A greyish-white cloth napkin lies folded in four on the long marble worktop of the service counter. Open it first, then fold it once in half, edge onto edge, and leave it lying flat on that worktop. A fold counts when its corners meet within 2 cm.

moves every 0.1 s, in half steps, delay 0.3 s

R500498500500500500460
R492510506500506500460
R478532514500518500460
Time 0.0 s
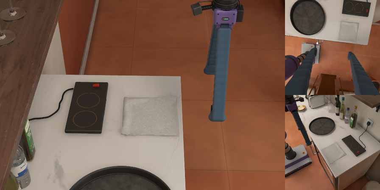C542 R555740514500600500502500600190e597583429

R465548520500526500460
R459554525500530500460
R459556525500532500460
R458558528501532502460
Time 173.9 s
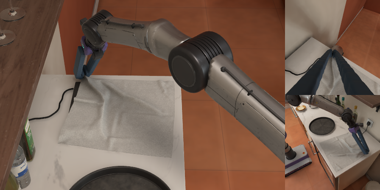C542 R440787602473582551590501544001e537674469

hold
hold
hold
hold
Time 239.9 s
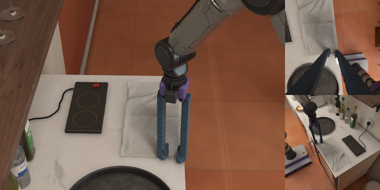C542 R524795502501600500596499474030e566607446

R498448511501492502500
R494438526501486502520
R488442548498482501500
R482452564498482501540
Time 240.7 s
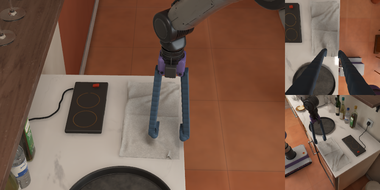C542 R521779514500600500599500488076e570604445

R502496499503500500500
hold
R499502496501502502460
R488516477500514500500
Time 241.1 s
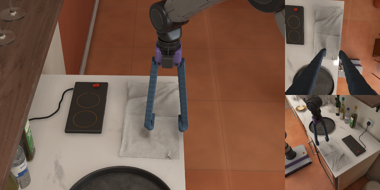C542 R519778520500600499600500493080e569608450

R477532458500526500460
R470550445502532499460
R473556445502532499473
R483548463499524498500
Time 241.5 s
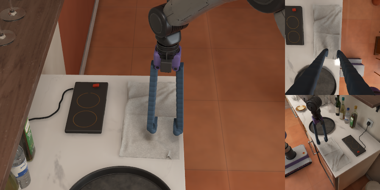C542 R517781516500600500599500485040e568608448

R493534483498514497500
R498522497498506497500
R500514497
R508506497500500503500
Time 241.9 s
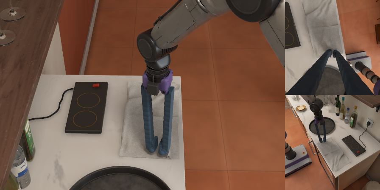C542 R512792507502600500594498465009e561611446

R514500495500500503512
R515500494500500503500
R512500496501500502522
R514502495
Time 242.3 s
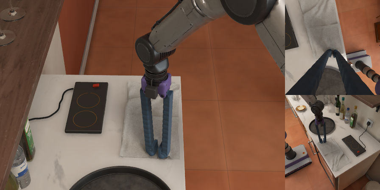C542 R513795506502600500593498464009e559613448

R514502495500500500512
R515502494
R514502495500500500512
hold
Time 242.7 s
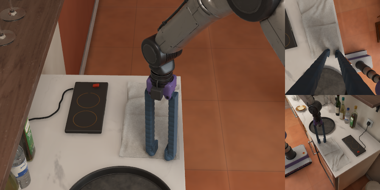C542 R515795505501600500593499464037e561611447

R504500499
hold
R503498500
R501482502
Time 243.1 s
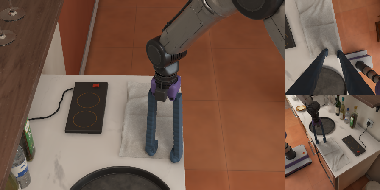C542 R517795504500600500593500463054e563610447

R500460507
R498440531502496499500
R497434554502492499500
R499458540
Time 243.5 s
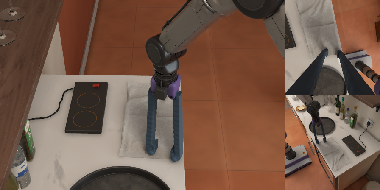C542 R517793505500600500593500464055e563609447

R501486514
hold
hold
hold
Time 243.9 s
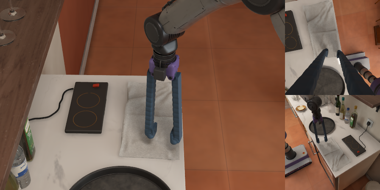C542 R517783513501600501594499467055e566607446

R502496499
R499492523503496500525
R495482568507490500500
R491482597507488500540
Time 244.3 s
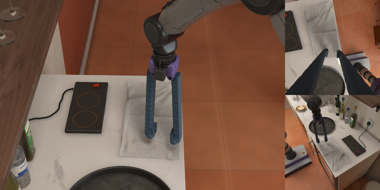C542 R517783513501600501594499467055e566607446

R493490606507486500528
R491494607509484499534
R491494607512484499500
R491496607513486501527
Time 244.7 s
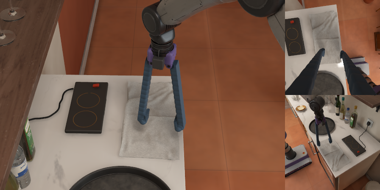C542 R515780528501600505597500474102e566611450

R493498606513486501500
R492498609513484501500
R491498607512484499500
R488500607512486499500
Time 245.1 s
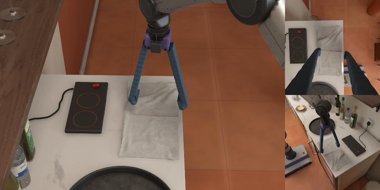C542 R513779552501599510599500485148e564622460

R490502609513486501500
R491508607513486501500
R490516603511488502500
R491524593508492501500
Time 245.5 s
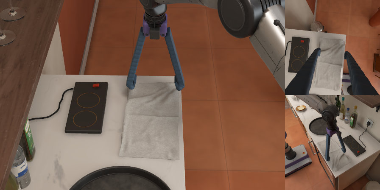C542 R510779576501599516600500497148e563637471

R492524577
R493516552
R495506524
R497496507506500501500
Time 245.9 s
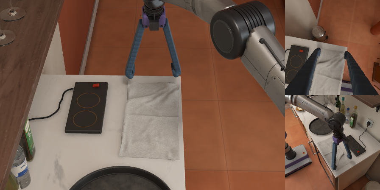C542 R509783595500598519600500505148e562660482

hold
hold
R502520503501496502496
R504540505501492502500
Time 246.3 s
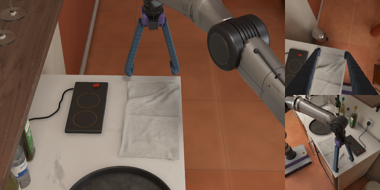C542 R508785601499598521600500505148e561672485

R505544504
R503536500
R500522500
R500514500
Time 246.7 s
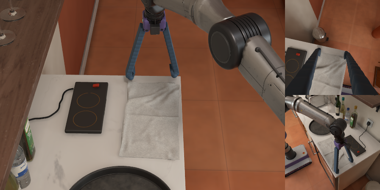C542 R508791602498598522600500508144e562671485

R500508500
R502506499
hold
hold
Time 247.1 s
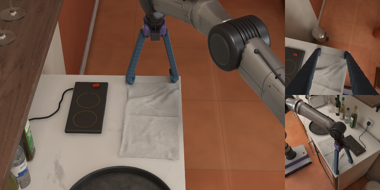C542 R508796602497598522600501508145e562673486

hold
R497506500500500500504
R494506499
R493506497500500500510
R493506497
R494506499500500500506
R493506500
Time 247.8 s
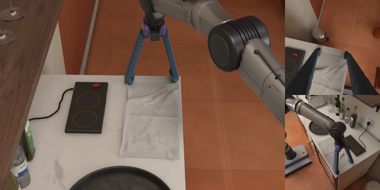C542 R507796602497598522600501508149e561673486

R494506499500500500506
R496506498
R499502498
R500490500
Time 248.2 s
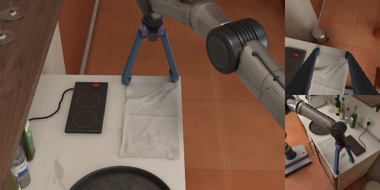C542 R506796602497598522600501509161e561675486

R500474500
R502448499
R504436499
R504456499
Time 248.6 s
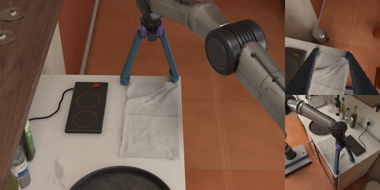C542 R505796602498598522600500509167e560676486

hold
hold
hold
R480490480500500500460
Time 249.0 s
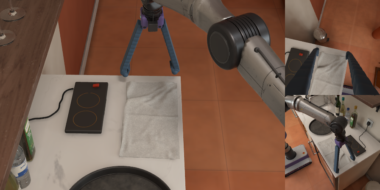C542 R506786602497597522600501509167e561670485

R459488463500500500460
R447496454502506499460
R450514457502510499460
R458528469502508499460
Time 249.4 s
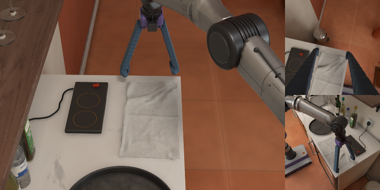C542 R504786600497598522600501509161e560669484

R470530479500502500460
R487528489500500500460
R499522498501500502460
R500512500500500503477
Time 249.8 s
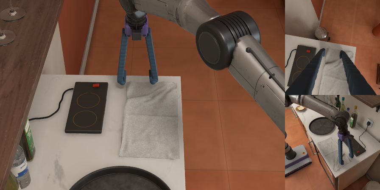C542 R493789591499597523600500503082e553666478

R502506499
R501502502
R502500503
R502502506500502500500
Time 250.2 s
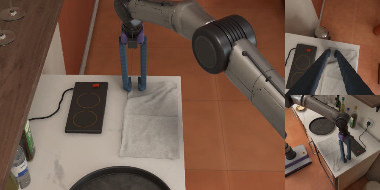C542 R491794590499597524600500503023e551668478

R503502508502506499500
R503502510502506499500
R502502513502506499500
R503500510
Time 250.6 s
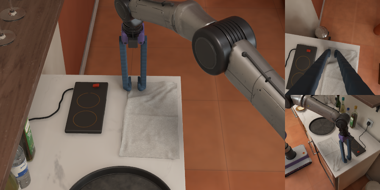C542 R491794591499597523600500503023e551670479

R501496504
R501480502
R502462499
R502468496
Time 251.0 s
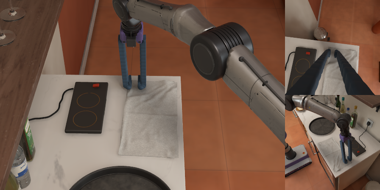C542 R491794593501597524600500498023e550674479

hold
hold
hold
R507458490496500501500
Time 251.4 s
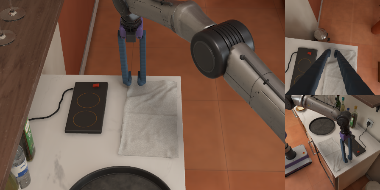C542 R491789593501597524600500498023e551672479

R514422478490500503540
R525412462487500502540
R534428451483500500540
R537440441483500500540
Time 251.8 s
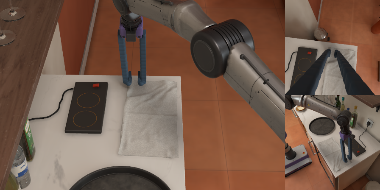C542 R491787592501597523600500498023e551670479

R538446433483502500540
R539448428482502498540
R535458428482500498540
R530470436484500499540
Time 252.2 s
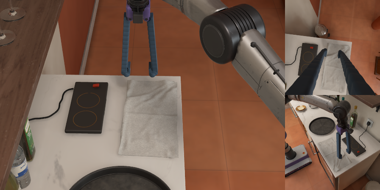C542 R497771582499599513600501499079e556657477

R524474448490500500540
R515486472494500499532
hold
hold
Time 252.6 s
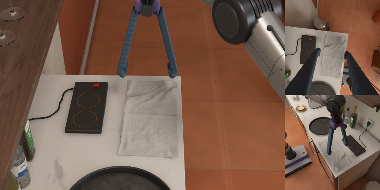C542 R504762567499600503600501498158e562642473

R500498500
hold
hold
hold
